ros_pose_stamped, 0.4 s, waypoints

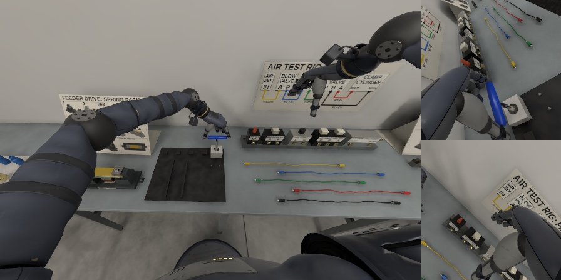R 468 -381 357, 0 0 -100, 100 0 0, 96, tips 15 -12 123, 21 106 124, 4 106 125, -13 107 122, -28 104 102. L 564 -125 138, 0 -2 -100, 17 99 -2, 71, tips 15 12 123, 15 -105 124, 7 -43 70, -10 -41 60, -22 -40 54. Base. Camera 128 -14 618, 65 -12 -75, -18 -98 0
right_pose: {position: {x: 0.4676, y: -0.3807, z: 0.3565}, orientation: {x: -0.707, y: -0.707, z: 0.001, w: 0.001}}
right_gripper: {position: 0.0960}
right_thumb: {thumb_x: 0.0150, thumb_y: -0.0121, thumb_z: 0.1231}
right_index: {index_x: 0.0211, index_y: 0.1057, index_z: 0.1242}
right_middle: {middle_x: 0.0040, middle_y: 0.1063, middle_z: 0.1253}
right_ring: {ring_x: -0.0125, ring_y: 0.1067, ring_z: 0.1216}
right_little: {little_x: -0.0281, little_y: 0.1044, little_z: 0.1022}
left_pose: {position: {x: 0.5642, y: -0.1249, z: 0.1377}, orientation: {x: -0.084, y: -0.996, z: 0.012, w: 0.000}}
left_gripper: {position: 0.0709}
left_thumb: {thumb_x: 0.0151, thumb_y: 0.0119, thumb_z: 0.1231}
left_index: {index_x: 0.0151, index_y: -0.1050, index_z: 0.1239}
left_middle: {middle_x: 0.0065, middle_y: -0.0430, middle_z: 0.0698}
left_ring: {ring_x: -0.0101, ring_y: -0.0413, ring_z: 0.0602}
left_little: {little_x: -0.0216, little_y: -0.0400, little_z: 0.0543}
base: {forward: 0.0000, left: 0.0000, turn_left: 0.000}

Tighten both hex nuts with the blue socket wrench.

right_pose: {position: {x: 0.4675, y: -0.3804, z: 0.3567}, orientation: {x: -0.707, y: -0.707, z: 0.001, w: 0.000}}
right_thumb: {thumb_x: 0.0149, thumb_y: -0.0120, thumb_z: 0.1231}
left_pose: {position: {x: 0.5643, y: -0.1251, z: 0.1395}, orientation: {x: -0.084, y: -0.996, z: 0.012, w: 0.000}}
left_gripper: {position: 0.0712}
left_thumb: {thumb_x: 0.0150, thumb_y: 0.0124, thumb_z: 0.1233}
left_index: {index_x: 0.0150, index_y: -0.1066, index_z: 0.1233}
left_middle: {middle_x: 0.0065, middle_y: -0.0436, middle_z: 0.0735}
left_ring: {ring_x: -0.0100, ring_y: -0.0401, ring_z: 0.0658}
left_little: {little_x: -0.0214, little_y: -0.0396, little_z: 0.0593}
